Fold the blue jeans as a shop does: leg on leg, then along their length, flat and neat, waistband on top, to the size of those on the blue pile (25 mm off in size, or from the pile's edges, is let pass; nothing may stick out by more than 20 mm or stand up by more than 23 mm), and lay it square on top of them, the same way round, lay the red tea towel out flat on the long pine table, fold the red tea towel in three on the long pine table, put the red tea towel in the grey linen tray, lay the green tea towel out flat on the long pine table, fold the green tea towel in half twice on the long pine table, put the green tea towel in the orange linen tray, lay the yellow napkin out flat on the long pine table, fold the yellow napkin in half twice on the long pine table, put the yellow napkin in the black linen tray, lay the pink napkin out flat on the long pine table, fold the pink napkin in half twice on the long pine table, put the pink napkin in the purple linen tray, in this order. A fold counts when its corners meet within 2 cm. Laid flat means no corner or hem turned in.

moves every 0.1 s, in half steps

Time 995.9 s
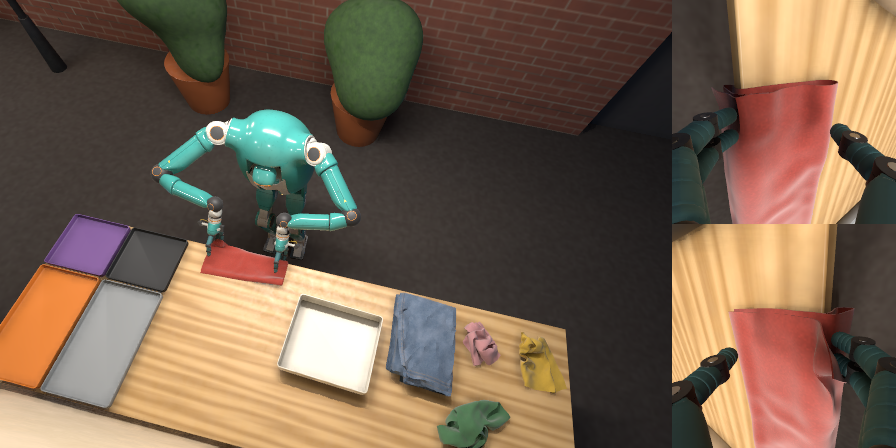C561 R378909441487584448519554582089t500446645i512553647m488553647e320855508 L458909422488584447480446418090t500554646i512448647m488447647e539858459

R500500500
L500498500
hold
hold
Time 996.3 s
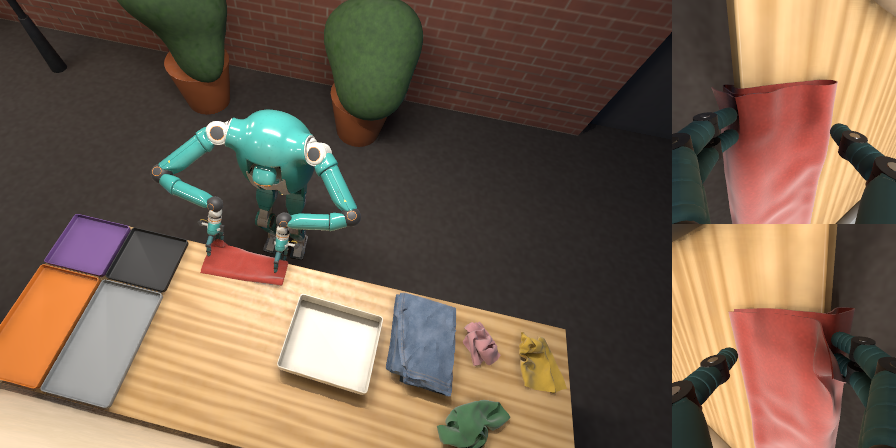C561 R378909441487584448519554582089t500446645i512553647m488553647e320855508 L458909422488584447480446418090t500554646i512448647m488447647e539858459

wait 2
R501500506502500500500t500493500i500507500m500507500 L499502506502500500500t500507500i500492500m500492500
R503502512504500499500t500484500i500516500m500515500 L502506516506500499500t500516500i500484500m500484500
R505508519510500498500t500481500i500519500m500519500 L504510524510500498500t500519500i500480500m500481500
R504516524514500497500t500487501 L504514526512500497500t500514500
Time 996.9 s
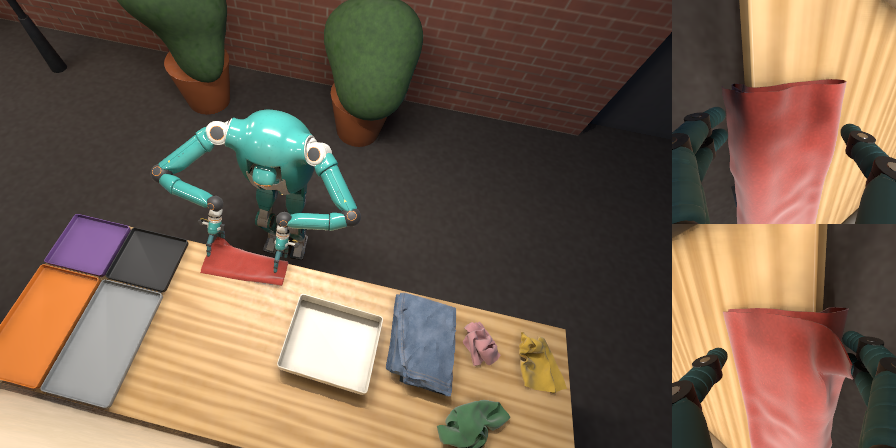C561 R378910443488586451520551584117t500432646i512567647m488566647e320855508 L458910425488586450480449416118t500568646i512433647m488433647e539859459

R506518523514500497500i500507500m500508500 L503516522514500497500m500493500
R506520517514500497500t500496500 L502518518514500497500t500503500m500498500
R504522509514500497500t500498499i500501500 L502518510514500497500t500501500
R503524503514500497500t500499499 L500522502514500497500
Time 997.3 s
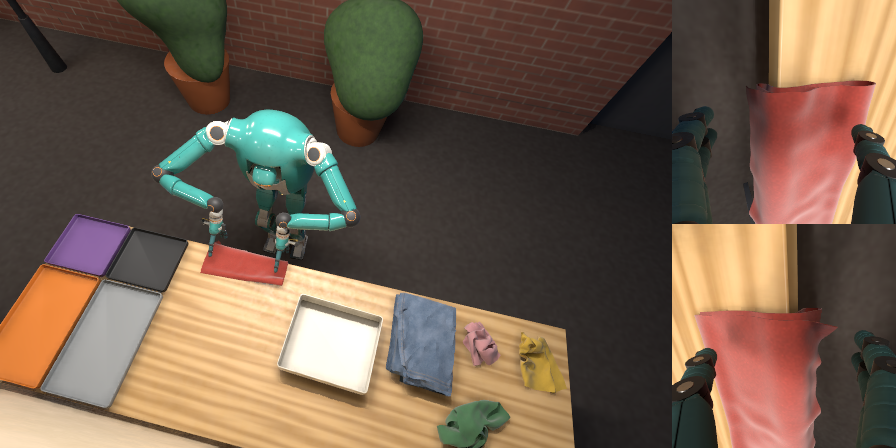C561 R379914447490591460521542588126t500425646i512574647m488575647e321856508 L459914429490591459479458412126t500575646i512426647m488426647e539860459

R502526501514500497500 L500526498514500497500
R500526500514500497500e504500493 L500528498514500497500
R498522500512500497500 L502524500512500497500
R498514499508500498500 L502516501508500498500
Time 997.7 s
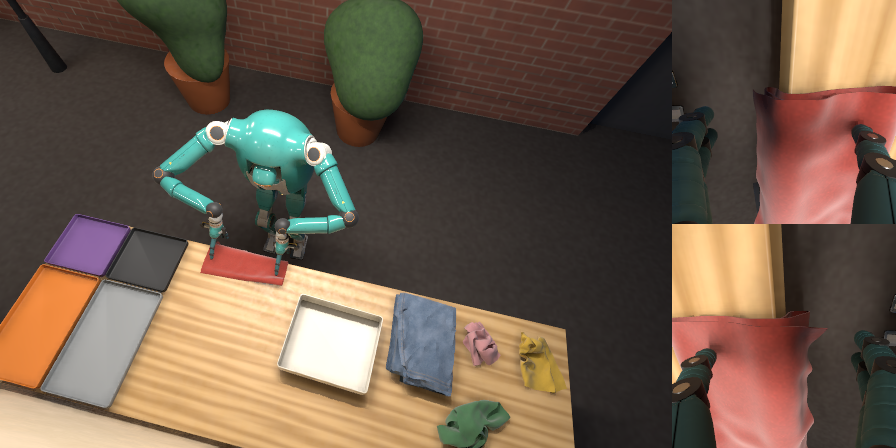C561 R380920448492595469522532592126t500425645i512574647m488574647e322857507 L459920429493595468478467408126t500575646i512426647m488426647e537861459

R500508500 L500508502
hold
L500500500
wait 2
R500502500 L500502500
